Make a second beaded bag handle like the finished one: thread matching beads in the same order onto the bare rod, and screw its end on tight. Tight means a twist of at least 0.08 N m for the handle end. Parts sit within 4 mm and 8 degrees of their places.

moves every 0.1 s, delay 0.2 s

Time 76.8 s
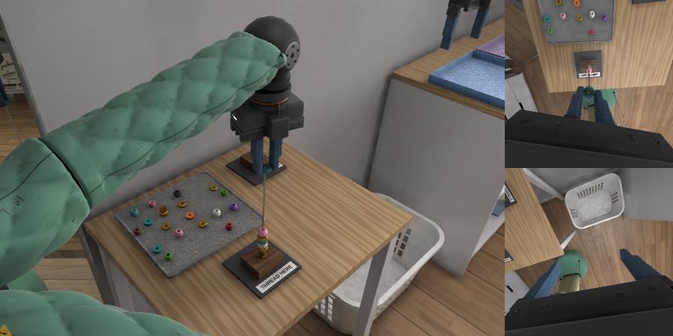C536 R620592496501600499582500558110e736543442 L506616405499600500591501542020e431579305

L499501498
hold
hold
hold
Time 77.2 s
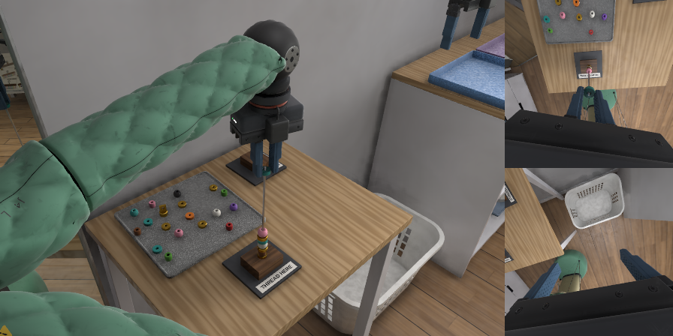C536 R620592496501600499582500558110e736543442 L506617405499600500591501542020e431579305

L500499499500500500509
hold
hold
hold
hold
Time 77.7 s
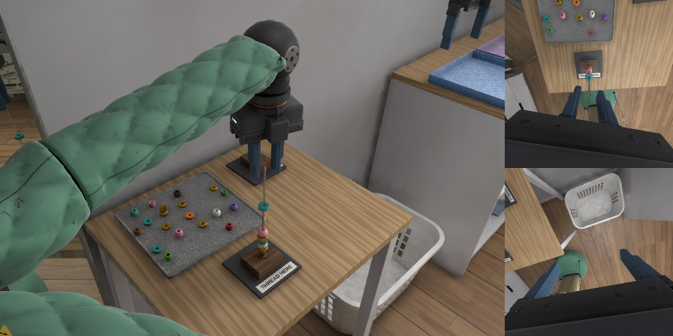C536 R620592496501600499582500558110e736543442 L506617406499600500591501542029e431579305

hold
L499493499
L497487499
L491482502e502494501
L482481506500499500503e501495500
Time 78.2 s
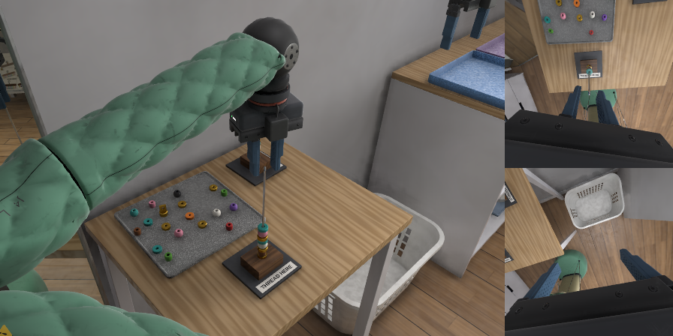C536 R620592496501600499582500558110e736543442 L505615406499600500591501542029e431578305

L470490509500498500500e499503497
L461502510500497500497e497510495
L459514509500496500497e495515494
L460520508500496500500e495516494
